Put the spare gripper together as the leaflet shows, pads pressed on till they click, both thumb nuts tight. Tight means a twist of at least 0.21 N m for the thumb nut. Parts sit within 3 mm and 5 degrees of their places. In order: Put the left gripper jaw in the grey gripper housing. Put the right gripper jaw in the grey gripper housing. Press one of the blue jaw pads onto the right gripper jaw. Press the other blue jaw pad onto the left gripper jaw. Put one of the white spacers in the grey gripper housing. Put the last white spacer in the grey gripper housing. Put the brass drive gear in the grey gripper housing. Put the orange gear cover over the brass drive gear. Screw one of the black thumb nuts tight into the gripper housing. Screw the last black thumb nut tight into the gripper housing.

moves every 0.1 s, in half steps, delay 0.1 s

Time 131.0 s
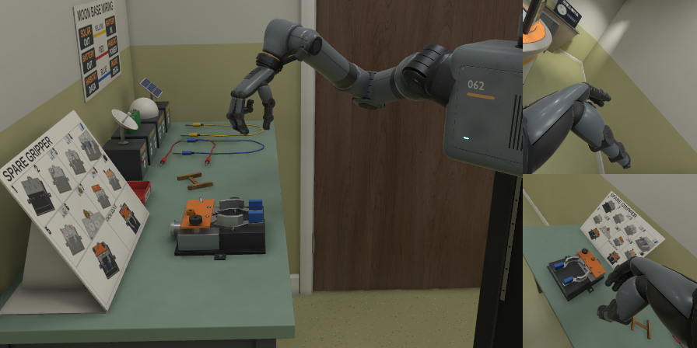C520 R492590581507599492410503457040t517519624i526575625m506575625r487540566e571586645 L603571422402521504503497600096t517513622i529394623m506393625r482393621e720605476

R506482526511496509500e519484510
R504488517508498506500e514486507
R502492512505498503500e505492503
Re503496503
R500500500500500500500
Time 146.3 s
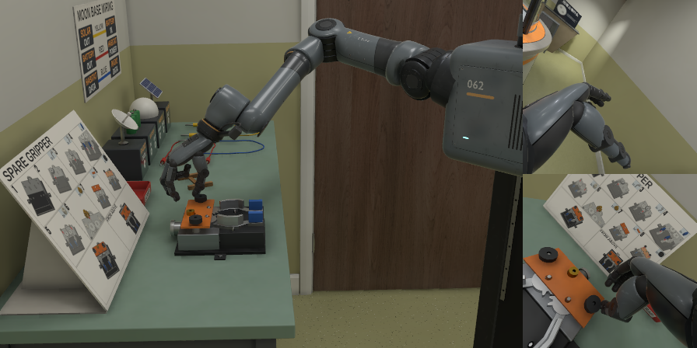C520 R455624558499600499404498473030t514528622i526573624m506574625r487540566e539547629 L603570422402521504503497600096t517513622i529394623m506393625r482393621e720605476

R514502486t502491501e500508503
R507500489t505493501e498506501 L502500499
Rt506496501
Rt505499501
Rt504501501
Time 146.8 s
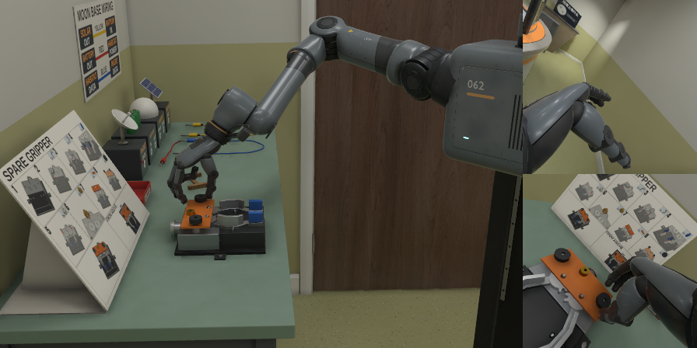C520 R458624556499600498404499473041t515516624i526573624m506574625r487540566e539549629 L603571422402522504503497600096t517513622i529394623m506393625r482393621e721605476

R502500506t503503500e504504505
R505498509500496500500t502504500e509510511
R508500506502472499500t501505500e514524520
R508500501500446500500t499503500 L500500500
R507500496500434500500
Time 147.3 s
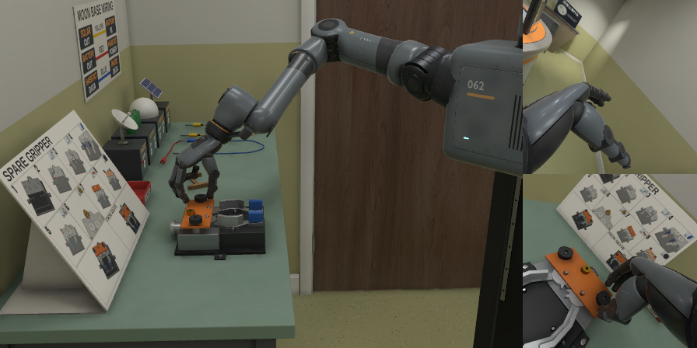C520 R459624557500600499406499465039t519518624i526573624m506574625r487540566e541551631 L604571422402521504503497600096t517513622i529394623m506393625r482393621e721605476

R506500495500432500500t498500499
R505500493500432500500
R505500493500436500500
R505500493500458500500
hold
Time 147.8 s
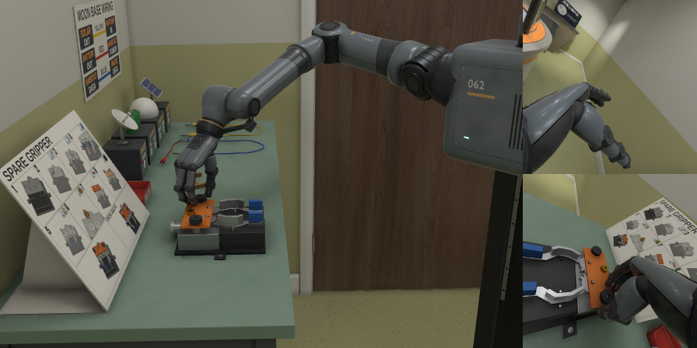C520 R460624556499600499443499418038t517520623i526573624m506574625r487540566e540553631 L604571422402521504503497600096t517513622i529394623m506393625r482393621e721604477

hold
hold
Rt500502500i500499500m500497500
Rt500504500i500497500m500495500
Rm500495500
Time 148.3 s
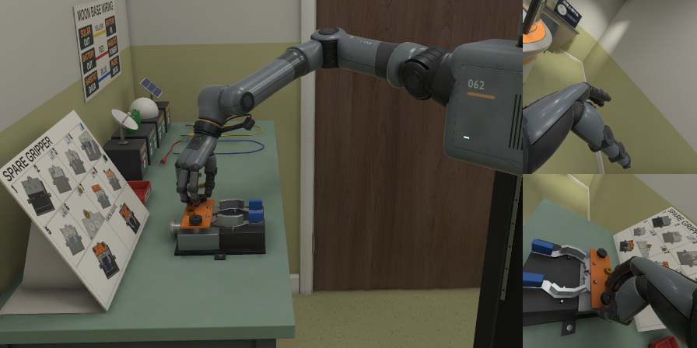C520 R461624555499600499449499414037t517520623i526573624m506573625r487540566e540555631 L603571422402521504503497600096t517513622i529394623m506393625r482393621e721604476

Rt500504500i500497500m500495500
Rt500503500i500497500m500495500
Rt500503500i500497500m500495500
Rt500498500i500497500m500495500
Rt500498500i500497500m500495500
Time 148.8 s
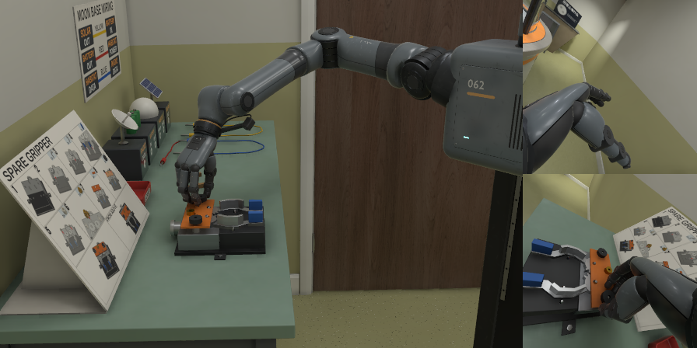C520 R461624555499600499449499414026t517524623i525568624m506564625r487540566e540555631 L603571422402521504503497600096t517513622i529394623m506393625r482393621e721604476

Ri500497500m500495500
Ri500497500m500500499
Ri500497500m500501499
Ri500497500
R500500500i500497500
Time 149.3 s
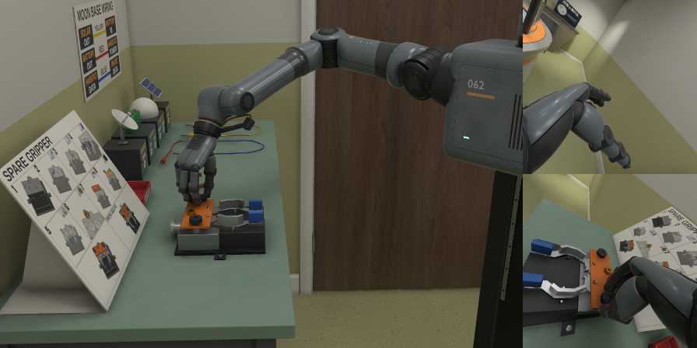C520 R461624555499600499449499414025t517522623i525564624m506563624r487540566e540555631 L603571422402522504503497600096t517513622i529394623m506393625r482393621e721604477

Ri500497500
Ri500496500
Rt500506499i500499499m500498499
Rt501515497i500495498m500494498r500500498
Rr500500497
R500500500500504500500t501514497i500494498
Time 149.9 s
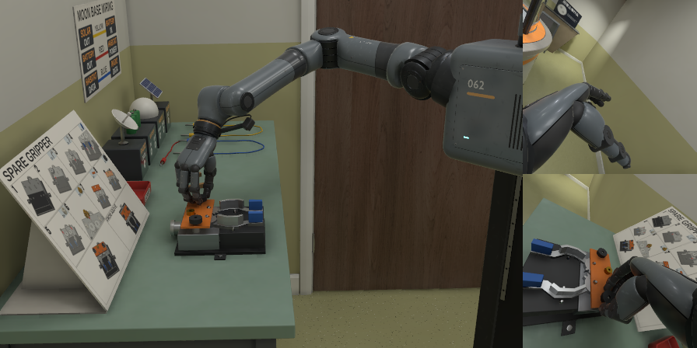C520 R461624555499600499449499414021t517525623i525562624m506562624r487540565e540555631 L603571422402522504503497600096t517513622i529394623m506393625r482393621e721604477

R498498501500526500500t501515497i499492498m500493498r500500497
R498500501500550500500t502518495i499491497m500492497r500500497e506446492
R500500500500562500500t502519495i499490497m500491496e510476502
R500500500500570500500t503522493i499489496m500489495r500500497e510524515
R498500501498580501500t505524492i499489496m500487494e504564517
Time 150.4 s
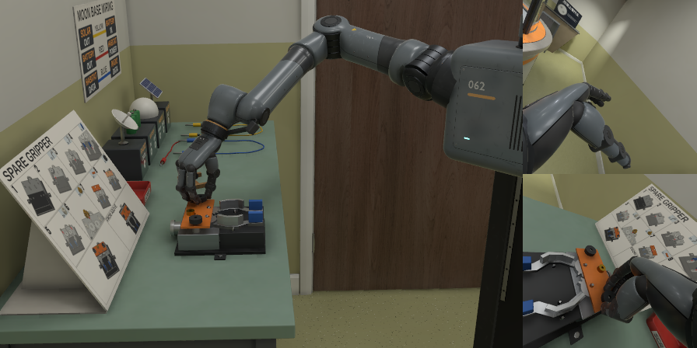C520 R461624555500600499422500438019t515527623i525561624m506563624r487540561e541548631 L604571421402521504503496600096t517513622i529394623m506393625r482393621e721605476

R498500501498588501500t506525492i499488496r500501497e490564501
R498500501500598500500e472552479
R498500501500600500500m500486494r500501498
R500498500501568502500
R503498500
